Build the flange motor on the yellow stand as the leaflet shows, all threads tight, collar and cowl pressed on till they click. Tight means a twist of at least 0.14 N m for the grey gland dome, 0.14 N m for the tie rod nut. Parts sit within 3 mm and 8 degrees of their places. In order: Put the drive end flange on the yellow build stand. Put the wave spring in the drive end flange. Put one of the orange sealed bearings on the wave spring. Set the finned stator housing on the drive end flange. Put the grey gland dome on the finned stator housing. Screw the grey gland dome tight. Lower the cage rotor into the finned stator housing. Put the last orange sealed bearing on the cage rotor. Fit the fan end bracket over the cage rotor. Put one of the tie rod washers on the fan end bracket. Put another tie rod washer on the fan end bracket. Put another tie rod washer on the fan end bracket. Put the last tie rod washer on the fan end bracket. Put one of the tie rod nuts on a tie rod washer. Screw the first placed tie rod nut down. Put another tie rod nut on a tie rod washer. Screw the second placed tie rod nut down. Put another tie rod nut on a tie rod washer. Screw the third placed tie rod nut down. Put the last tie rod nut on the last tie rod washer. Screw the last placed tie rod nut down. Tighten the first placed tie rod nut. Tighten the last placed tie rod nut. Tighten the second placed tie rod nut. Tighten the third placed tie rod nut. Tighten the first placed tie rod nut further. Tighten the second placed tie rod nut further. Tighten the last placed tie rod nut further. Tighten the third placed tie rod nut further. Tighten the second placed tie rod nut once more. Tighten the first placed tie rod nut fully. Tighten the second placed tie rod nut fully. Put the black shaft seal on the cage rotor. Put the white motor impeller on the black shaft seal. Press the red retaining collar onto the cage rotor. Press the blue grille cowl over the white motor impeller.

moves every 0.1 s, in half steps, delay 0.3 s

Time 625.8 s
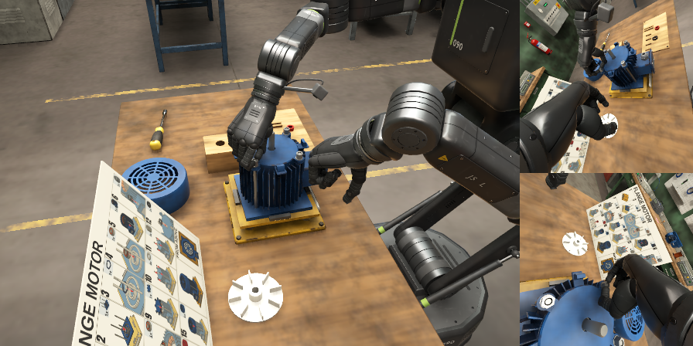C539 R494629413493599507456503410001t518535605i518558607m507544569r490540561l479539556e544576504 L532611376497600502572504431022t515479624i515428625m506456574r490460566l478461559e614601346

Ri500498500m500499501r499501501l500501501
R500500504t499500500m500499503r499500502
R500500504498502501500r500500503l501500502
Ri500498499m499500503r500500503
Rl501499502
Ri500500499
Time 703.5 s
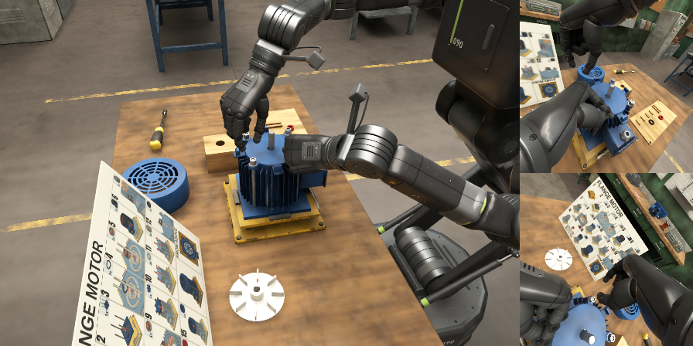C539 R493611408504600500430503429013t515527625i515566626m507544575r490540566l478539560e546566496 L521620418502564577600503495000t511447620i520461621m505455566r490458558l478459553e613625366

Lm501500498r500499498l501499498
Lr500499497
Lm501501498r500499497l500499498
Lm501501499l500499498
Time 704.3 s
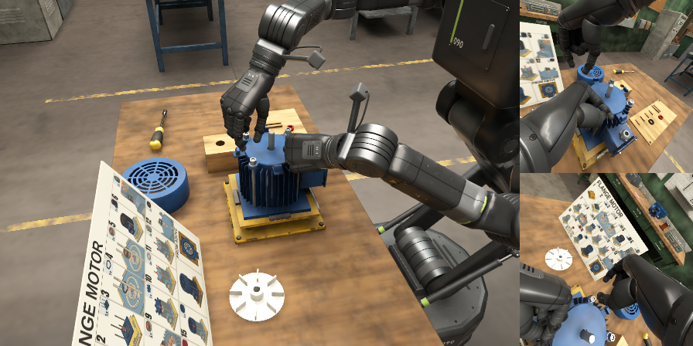C539 R493611409504600500430503429013t515527625i515566626m507544575r490540566l478539560e546566496 L521620418502563577600503495000t509447620i519461621m506453564r490457556l478458551e613625366

hold
hold
hold
hold
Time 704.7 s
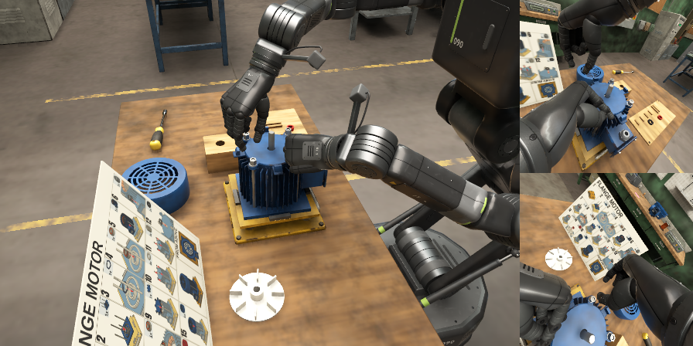C539 R493611409504600500430503429013t515527625i515566626m507544575r490540566l478539560e546566496 L521620418502563577600503495000t510446620i519461621m505453562r490457556l478458551e613625366

hold
hold
hold
hold
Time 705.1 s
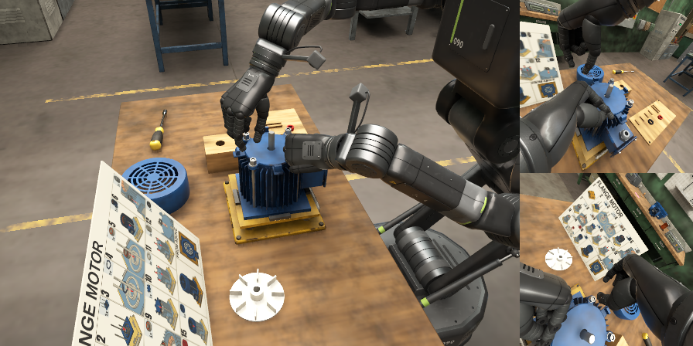C539 R493611409504600500430503429013t515527625i515566626m507544575r490540566l478539560e546566496 L521620418502563577600503495000t510446620i519461621m505453562r490457556l478458551e613625366

hold
hold
L500494468
L500476456493502500500t507492497i501506497m501502501
L503466441480510502500t507498499i500501499m501502503r500501502l501501502
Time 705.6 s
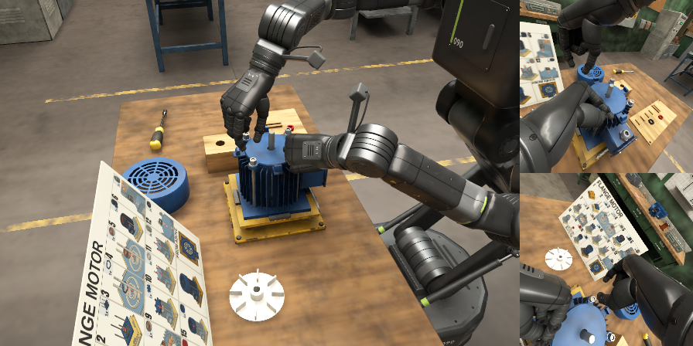C539 R493611409504600500430503429013t515527625i515566626m507544575r490540566l478539560e546566496 L521620418502563577600503495000t509447620i519461621m505453562r490457556l478458551e613625366

L509464447472522504500t505507502i498491503m500501505r500502506l501502505
L514472444462530506500t505518504i497479505m500501506r500502508
L517480442455536510500t505513504i497483505m500501509
L518484439452538514500t506518505i497478506m500501506r500501505l500500502
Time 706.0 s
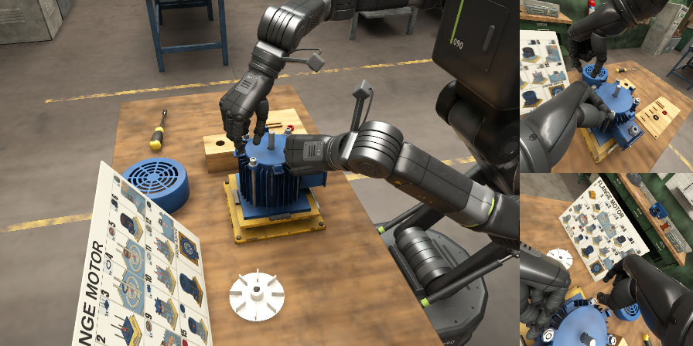C539 R493612407504600500430503429013t515527625i515566626m507544575r490540566l478539560e546566495 L522616407506572569599503488000t510448620i519462620m506455565r490458559l478459553e610619360

L519488433454538517500t507515505i497482506m500501505r500500502
L519490429456538520500t506519505i496478506m500500502l500500502
L523490431457538522500t506508502i498490503
L522488434459538526500t501508500i499492500
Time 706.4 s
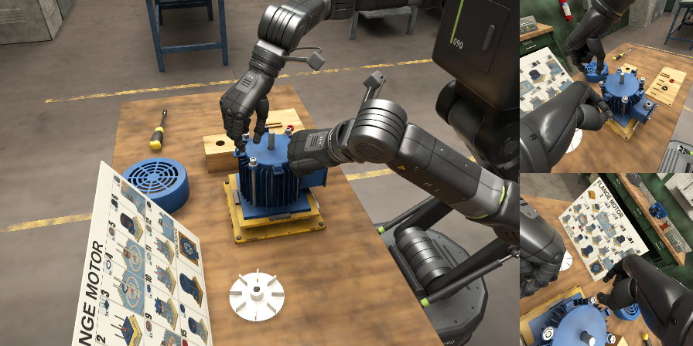C539 R493611408504600500430503429013t515527625i515566626m507544575r490540566l478539560e546566496 L525613396513589544594503465000t508454621i518454621m506456573r490460565l478460557e607610356

L523488443464536525500t501502500i500499500l500500501
L519492457473528520500t501507500i500493500
L515494470481520515500t500510500i499490500
L508498486l501501501
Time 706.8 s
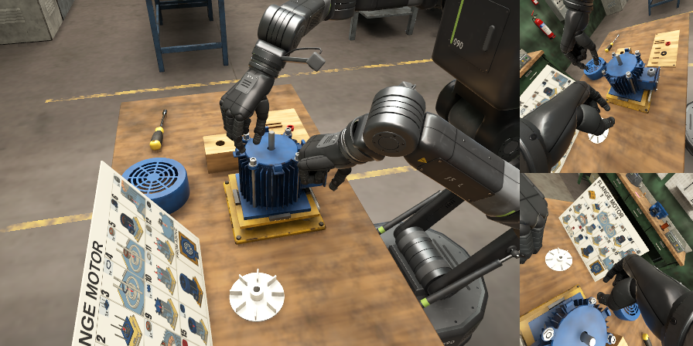C539 R493611408504600500430503429013t515527625i515566626m507544575r490540566l478539560e546566496 L529612381506599514580504440007t515469624i515437625m506456575r490459566l478460558e609603350

Lt500506500i500494500
L501498502500500500500i500498500
hold
hold
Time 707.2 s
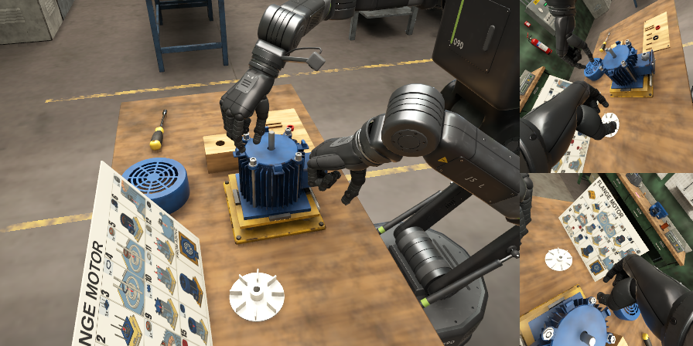C539 R493611408504600500430503429013t515527625i515566626m507544575r490540566l478539560e546566496 L531611375498600503572504431022t515479624i515427625m506456575r490459566l479461559e613601347

Lt500503501i500495501m500500504r500501501
Lt500513502i501485502m499496522r500503512l500501504
Lt500524501i503476501m498473543r498488541l500499526
Lt500527498i504477499m497448544r497460553l497476546
Lt500520496i505483497m499449527r497435541l492442539
Lm500467509r499451517l493437516
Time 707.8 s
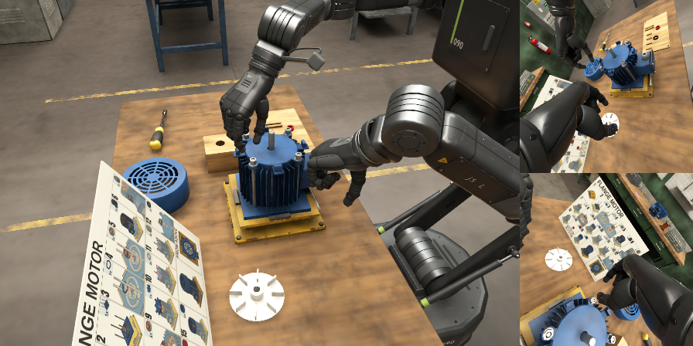C539 R493611408504600500430503429013t515527625i515566626m507544575r490540566l478539560e546566496 L531611375497600503572504431037t515488626i516416627m506456589r490462573l479462562e613601347

Lt500504499m501482500r500470500l496459497
Lr500488498l500484494
hold
R502500503498498501500 Lt500493502i500503501m500503500r500501499l500502501
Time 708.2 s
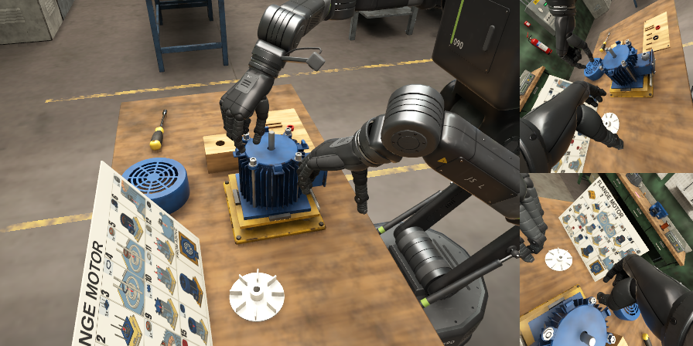C539 R493611408504600500430503429013t515527625i515566626m507544575r490540566l478539560e546566496 L531611375498600503572504431096t515512623i521395625m504401626r487402624l472404606e613601347

R502508508498486501500 Lt500488501i500508501m500509500r500509499l500508504
R504520514500472500500 Lt500488501i500512501m500512500r500511500l500508504
R504530519500458500500 Lt500489500i500512500m500512500r500512500l500507503
R503536521500450500500 Lt500489500i500510500m500512500r500512500l500507503
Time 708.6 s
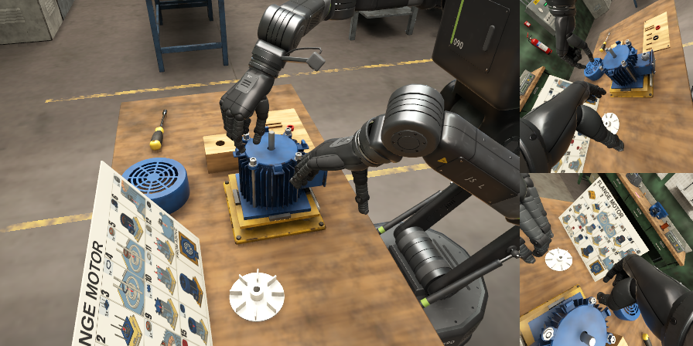C539 R493611408504600500430503428013t515527625i515566626m507544575r490540566l478539560e546566496 L531611375497600503572504431096t515511623i521395625m504395625r487394622l472397603e613601347

R504538523498448501500e497530515 Lt500495500i500504500m500505500r500510500l500508502
R506540522498454501500 Lt500495500i500504500m500505500r500505500
R505536516498470501500 Li500504500m500503500r500502500
R504528507 Lt500501500i500499500m499500500
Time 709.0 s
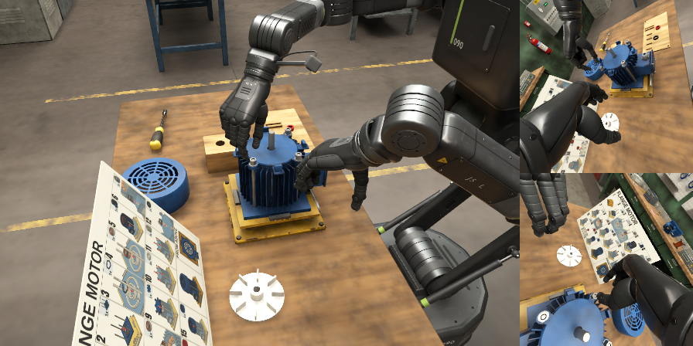C539 R493618411504600501455503411013t515527625i515566626m507544575r490540566l478539560e544573501 L531611375498600503572504431068t515494625i521411626m504412625r487412622l472408608e613601347

R502516503e501502495 Lt500493500i500502500m500502500
R503504501501500502500 Lt500499500m500501500
Lt500494500i500503500m500502500
Lt500502500i500501500
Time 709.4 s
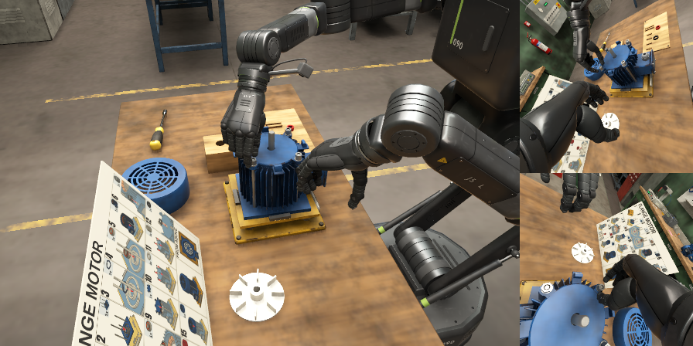C539 R494625413503600501472502404013t515527625i515566626m507544575r490540566l478539560e544577502 L531611375497600503572504431063t515492625i521414626m504414625r487415622l472413609e613601347

hold
hold
hold
hold
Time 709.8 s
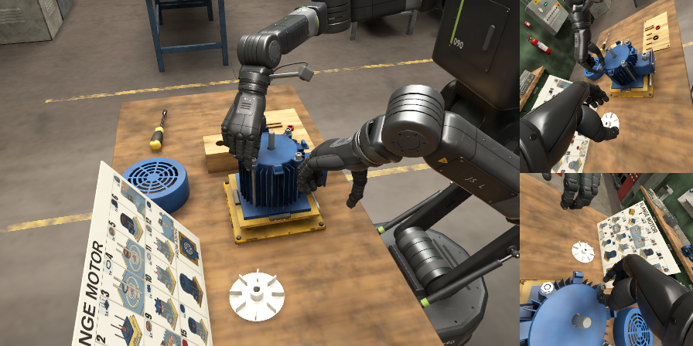C539 R494626413503600501472502404013t515527625i515566626m507544575r490540566l478539560e545576501 L531611375498600503572504431059t515489625i521416626m504416625r487415622l472413609e613601347

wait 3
R502498503
hold
hold
R502496503t500506500i500493500
R502496503500498500500
hold
R501498502500496500500t501503499i501495499l501500499
R502498503t500502500i500499500
Rt500502500
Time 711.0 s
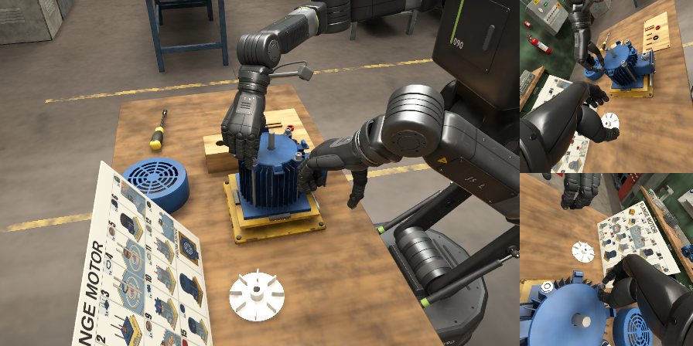C539 R494626413503600502473502404005t515532625i515560626m507544575r490540566l478539560e544576501 L531611375497600503572504431060t515490625i521416626m504416625r487415622l472413609e613601347

R502498503500498500500i500501500
hold
hold
hold
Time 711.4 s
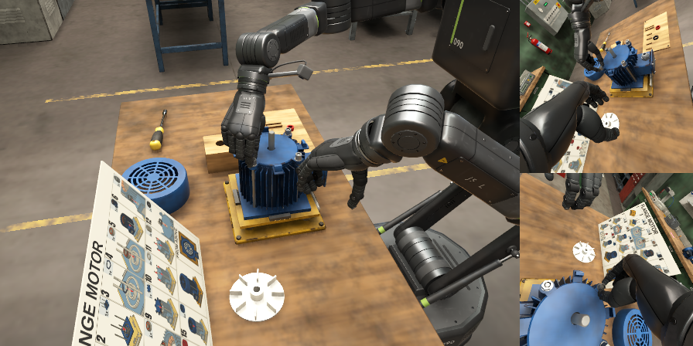C539 R494626413503600502475502403003t515533625i516559626m507544575r490540566l479539559e545576501 L531611375497600503572504431060t515490625i521416626m504416625r487415622l472413609e613601347

R504498502
hold
hold
hold
hold
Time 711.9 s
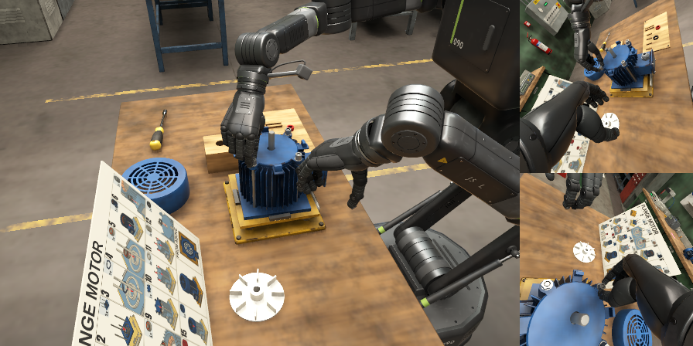C539 R494626413503600502475502403003t515533625i516559626m506544575r490540566l479539559e545576501 L531611375498600503572504431060t515490625i521416626m504416625r487415622l472413609e613601347

hold
hold
hold
hold
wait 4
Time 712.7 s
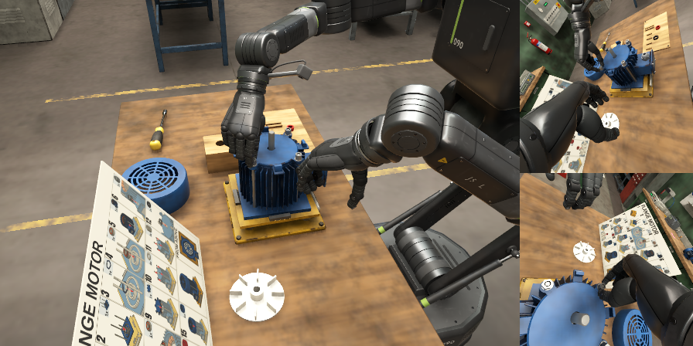C539 R494626413503600502475502403003t515534625i516559626m506544575r490540566l479539559e545576501 L531611375497600503572504431060t515490625i521416626m504416625r487415622l472413609e613601347

hold
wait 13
R503498501500502500500t500499500i499502500
R503498501500506500500t500497500i499504500
hold
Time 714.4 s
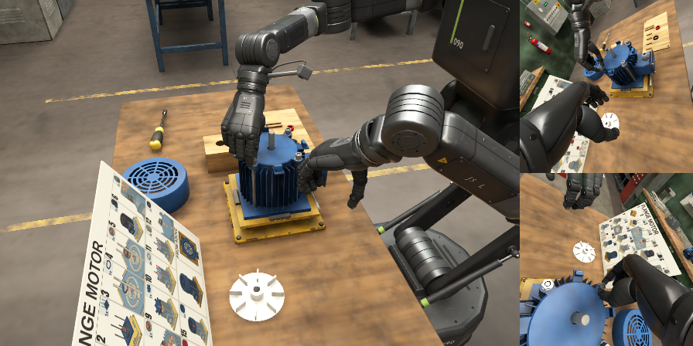C539 R494626413503600502475502403003t515534625i516559626m506544575r490540566l479539559e545576501 L531611375497600503572504431060t515490625i521416626m504416625r487415622l472413609e613601347

R502496503
hold
hold
hold
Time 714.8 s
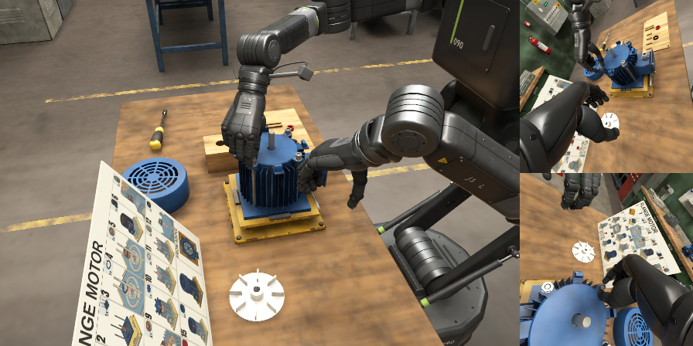C539 R494626413503600502472503404008t515531625i515563626m506544575r490540566l479539559e545576501 L531611375498600503572504431060t515490625i521416626m504416625r487415622l472413609e613601347

R491498508
R482500513
R489500525
R504498530
R514496520
R518496499
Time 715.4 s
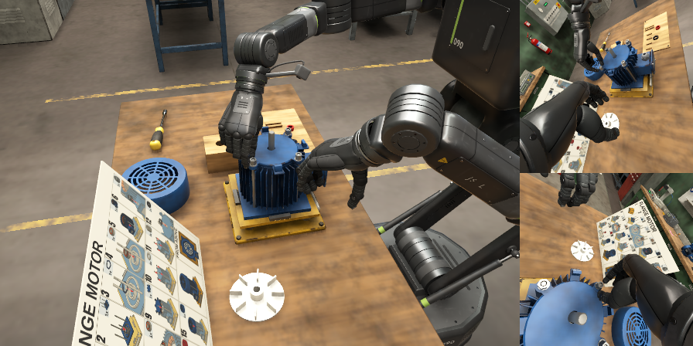C539 R492626414503600502472503404008t515531625i515563626m506544575r490540566l479539559e545576500 L531611375497600503572504431060t515490625i521416626m504416625r487415622l472413609e613601347

R520498486
R524500486499500498500
R533500493
R535500493
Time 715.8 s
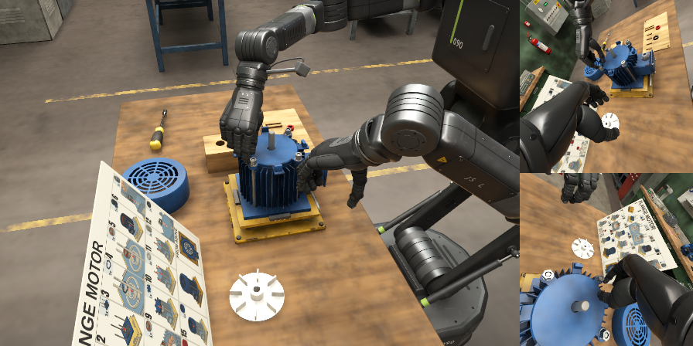C539 R493626418502600502472502404008t515531625i515563626m507544575r490540567l479539559e543576506 L531611375498600503572504431060t515490625i521416626m504416625r487415622l472413609e613601347

R520500467
R504500442
R502500451
R487498494
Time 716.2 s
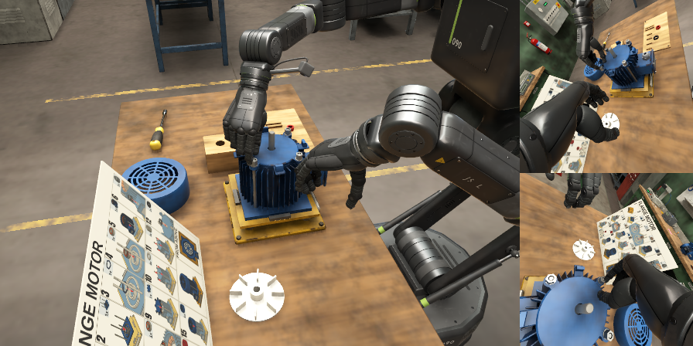C539 R495625417503600501471502404009t515531625i515567626m507544575r490540567l479539559e543576507 L531611375498600503572504431060t515490625i521416626m504416625r487415622l472413609e613601347

R480504514
R475504517t497504499
R471504510
R473500506t492505499
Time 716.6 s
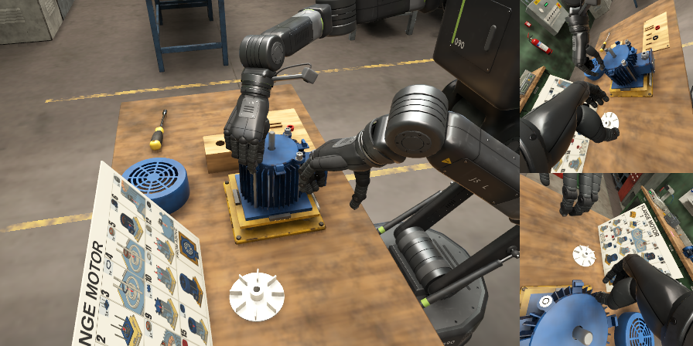C539 R495625409503600502472503404011t519527625i515564626m507544575r490540567l479539559e546576496 L532611374497600503572504431060t515490625i521416626m504416625r487415622l472413609e613601347

R495500524
R516496551t500501500e473506585
R522498550e476502578
R521498516
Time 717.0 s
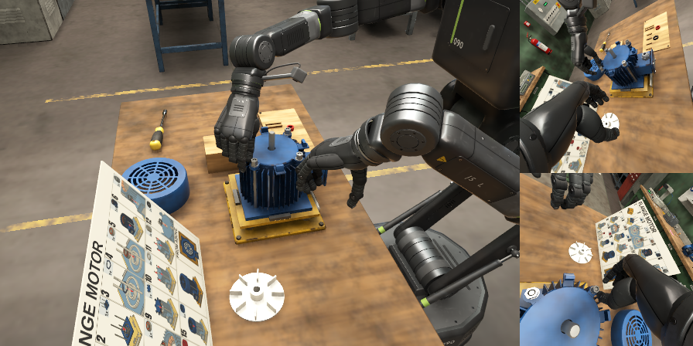C539 R490626411504600502472503404008t515530625i515563626m506544575r490540566l479539559e547576495 L531611375498600503572504431060t515490625i521416626m504416625r487415622l472413609e613601347

R520498491
R523498484
R527496494
R529496502
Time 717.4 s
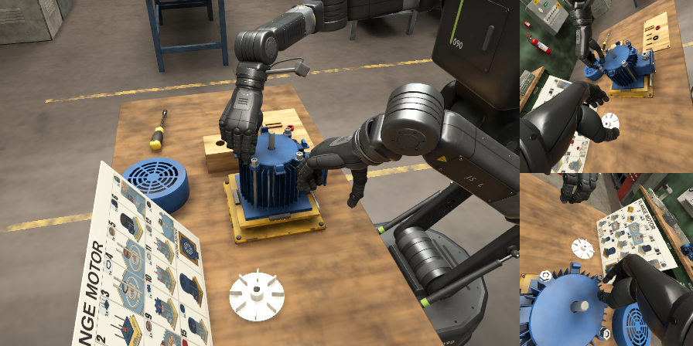C539 R493626417503600501472502404008t515531625i515563626m506544575r490540566l479539559e543576505 L531611376497600502572504431060t515490625i521416626m504416625r487415622l472413609e613601347

R525496490
R516500472
R508502470
R495500484
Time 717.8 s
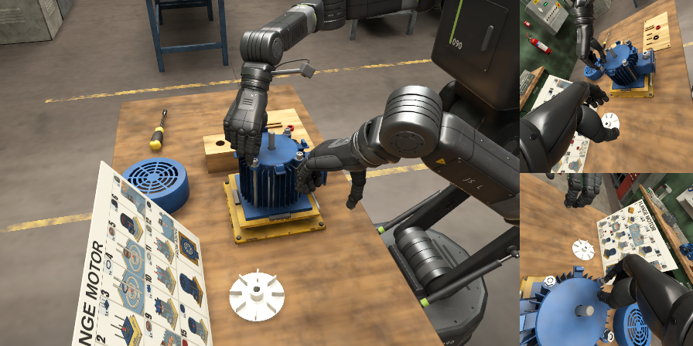C539 R495625417502600501471502404010t515531625i515567626m507544575r490540566l479539559e543575507 L531611375498600503572504431060t515490625i521416626m504416625r487415622l472413609e613601347

R481498507
hold
hold
hold
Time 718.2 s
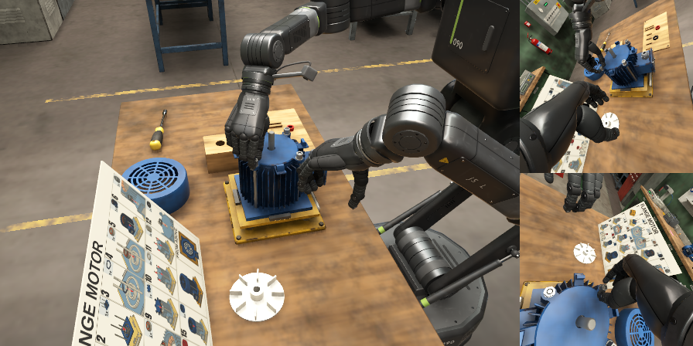C539 R495625412503600502472502404008t515531625i515564626m507543575r490540566l479539559e544576501 L532611375497600503572504431060t515490625i521416626m504416625r487415622l472413609e614601346

hold
hold
R505496501500512500500t500499500
R504498502500522500500t500497500i500502500
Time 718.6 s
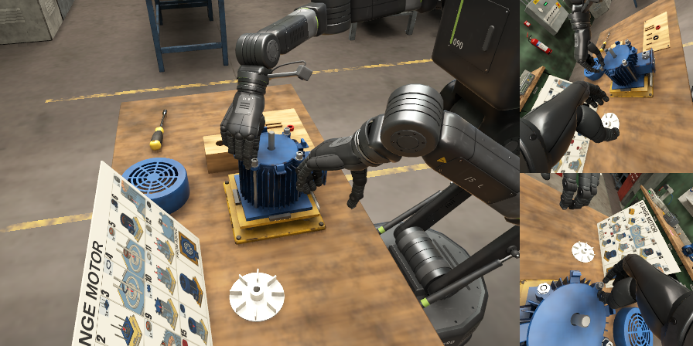C539 R494626413503600501472502404008t515531625i515564626m507544575r490540566l479539559e545576501 L531611375498600503572504431060t515490625i521416626m504416625r487415622l472413609e613601347

R505498504498530501500
R504498502498534501500
R505498501500536500500e498480504
R504500502500536500500
